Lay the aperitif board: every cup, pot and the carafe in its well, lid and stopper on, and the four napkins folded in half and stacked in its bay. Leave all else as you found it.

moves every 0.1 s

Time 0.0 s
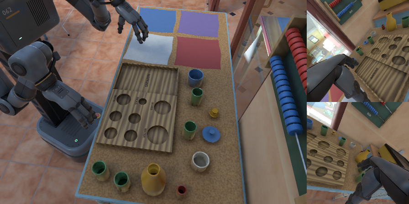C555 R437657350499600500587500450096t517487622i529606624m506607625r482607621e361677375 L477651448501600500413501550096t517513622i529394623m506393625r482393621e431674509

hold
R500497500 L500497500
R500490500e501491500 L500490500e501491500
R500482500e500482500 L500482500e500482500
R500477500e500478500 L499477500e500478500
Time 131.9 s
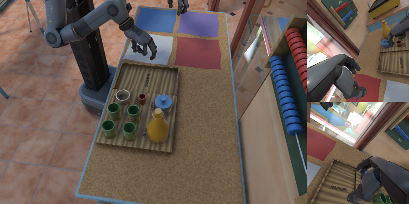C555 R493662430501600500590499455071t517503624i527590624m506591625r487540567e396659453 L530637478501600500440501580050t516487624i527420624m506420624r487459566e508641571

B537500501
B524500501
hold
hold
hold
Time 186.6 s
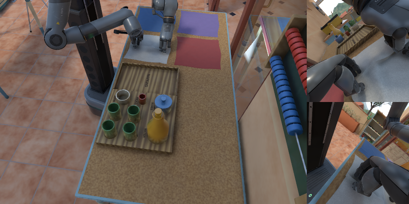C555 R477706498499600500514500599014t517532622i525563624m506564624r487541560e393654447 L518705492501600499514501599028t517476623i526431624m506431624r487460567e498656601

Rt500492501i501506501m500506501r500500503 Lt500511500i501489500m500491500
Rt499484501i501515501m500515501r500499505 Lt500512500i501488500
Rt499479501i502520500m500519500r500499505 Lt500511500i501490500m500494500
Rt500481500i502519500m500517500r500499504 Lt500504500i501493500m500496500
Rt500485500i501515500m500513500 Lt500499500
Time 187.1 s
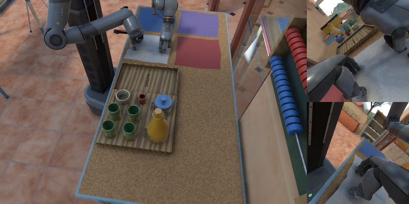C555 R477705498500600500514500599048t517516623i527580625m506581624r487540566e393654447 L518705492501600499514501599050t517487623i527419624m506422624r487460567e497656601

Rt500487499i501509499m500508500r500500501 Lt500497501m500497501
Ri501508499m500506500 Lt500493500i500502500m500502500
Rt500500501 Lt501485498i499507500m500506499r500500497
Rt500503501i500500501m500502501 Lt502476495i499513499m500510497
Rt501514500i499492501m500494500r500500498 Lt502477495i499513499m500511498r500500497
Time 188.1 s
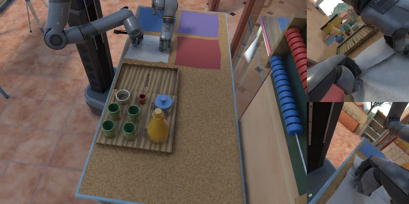C555 R477706498499600500514500599011t519541618i525568623m506568621r487540563e393654447 L518705492501600499514501599016t517466621i526431624m506434623r487460560e497656601

Ri502521501m500514502 L500501500t500504502i500500501
Rt499484500i502517499 Lr500499501
Rt499488499i501509499m500503500 Lr500500502
Rt500488500i500504500 Li500501500r500501503
Rt500493500m500502501 Lt500501500r500501503
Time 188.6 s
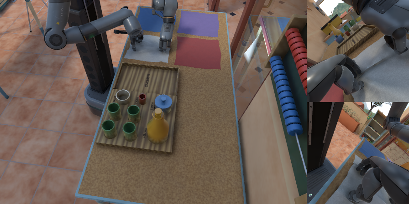C555 R477706497499600500514500599061t516509623i527589624m506583624r487540567e393654447 L517705492501600499514501599021t517470623i525432624m506434624r487459560e497656601

Rt500497500i500499500m500502501 Lr500500503
Ri500499500 Lm500500501r500500502
Rt500498500i500498500 Lr500500502
Rt500499500m500503501
Ri500498500
Rt500500501i500498500
Rt500501500
Lr500500501
Rm500503501
Rt500501500i500499500 Lt500501500
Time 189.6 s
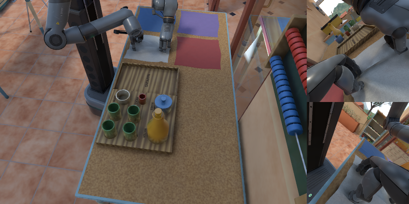C555 R477705497500600500514500599060t517508623i527584624m506584624r487540567e393654447 L517705492501600499514501599021t517471623i525432624m506434625r487459565e497656601

Rt500502500
hold
Rm500504501
Rt500502500
R500498500
R500494501
R501491503m500501500
R501491505m500498499
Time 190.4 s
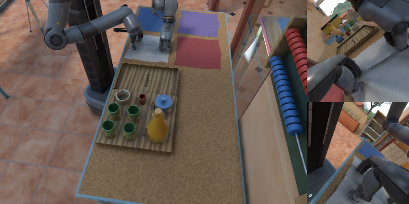C555 R477703498499600500514500599059t517510623i527584624m506587625r487540567e394654447 L517705492501600499514501599022t517472623i525432624m506434624r487459565e497656601

R501494505m500497499
Rt500499500
hold
hold
R500500500500499500500t500504500i500495500m500496500
R501500500499499500500t500510500i499490500m500491500
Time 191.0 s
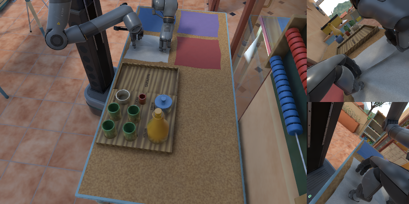C555 R477702499499600500513500599054t517511623i527581624m506582624r487540567e394654447 L517705492501600499514501599022t517472623i525432624m506434625r487459565e497656601

Rt500512500i499488500m500488500
R500501500t500507500i499494500m500492500
R500502500t501508499i500496500m500497499r500500499
R500503500t500499500i500499500m500499500r500501500
R500504500t500502500i500497500m500497500r500500501
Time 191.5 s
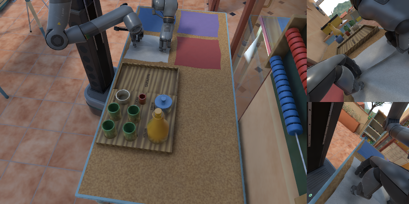C555 R477703499499600499513501599033t517522623i526571624m506572624r487541566e395655447 L517705492501600499514501599022t517472623i525432624m506434625r487459565e497656601

R500505500t500508498i500495499m500495499r500500499
R500505500t502524493i499488497m500489496r500500497
R500505500t500500501i500500501m500500501r500499500
R500504500t501506499i500497500m500496500r500500499
R500503500t499488503i501506501m500505502r500500502
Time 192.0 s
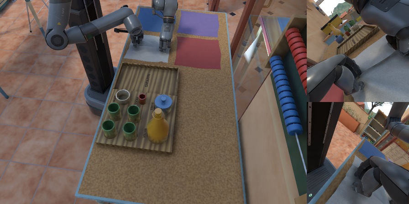C555 R477705499499600499513501599015t518533622i525565624m506565623r487540565e394655447 L517705492501600499514501599022t517472623i525432624m506434625r487459565e497656601

R501502500
R500502500
R500501500i500503501
Rt500498501m500502501
Rt500498501i500503501
hold
Rt500502501i500499501m500498501 Lt500499500m500501500
Rt500505500i500496500m500496500 Lt500495499i500502499m500502499r500500499
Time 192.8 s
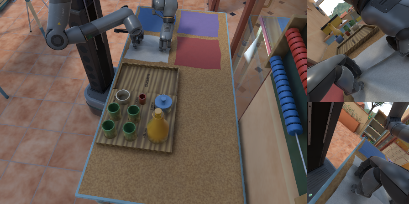C555 R477705499499600499513501599026t517525624i525568625m506569625r487540567e395655447 L517705492501600499514501599022t517472623i525432624m506434625r487459565e497656601

Rt500506500i500495500m500495500 Lt500492498i500504499m500504498r500500497
Rt500507500i499494500m500494500 Lm500503499
Rt500502499i500495500m500495500 Lr500500497
Ri499495500m500495500 Lt500498500m500501500r500500497
Ri499494500m500494500 Li500503500
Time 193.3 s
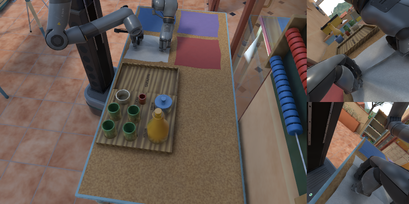C555 R477705499499600499514502599018t517527624i525561625m506562625r487540567e395655447 L517705492501600499514501599012t517464621i525434624m506438623r487459562e497656601

Ri499494500m500495500 Lt500498500m500501500r500500497
Ri499494500m500494500 Li500504500m500501500
Ri499492499m500494499 Lt500498500i500504499m500502500r500499498
Ri500495499m500494499 Lt500498500r500499498
Ri500497499m500495500 Li500504499m500502500
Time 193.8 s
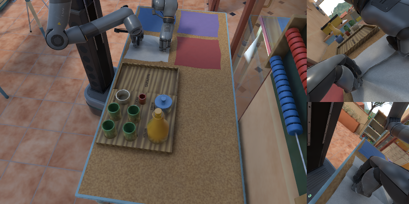C555 R477705499499600500513501599008t517528623i524554626m506552624r487540567e395655447 L517705492501600499514501599007t517462622i525436624m506440623r487458558e497656601

Ri500499499m500496500 Lt500498500r500499499
Rt500503500i500495499m500500499 Li500503500
Rt500508499i499492498m500499499r500500498 Lt500498499i500502500m500502499
Rt501511498i499491497m500498498r500500497 Lt500497499i500502500m500503499
Ri499492497m500497499r500500497
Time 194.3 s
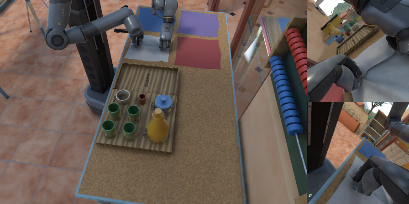C555 R477706499499600499513501599000t517533623i524548624m506549623r487540565e395655447 L517705492501600499514501599004t517460621i525438624m506442623r486458557e497656601

Rt501507498m500497499r500500497
Rr500500497 Li500502499m500501500
Rt501507498m500497499r500500497
Rr500500497
Rr500500497
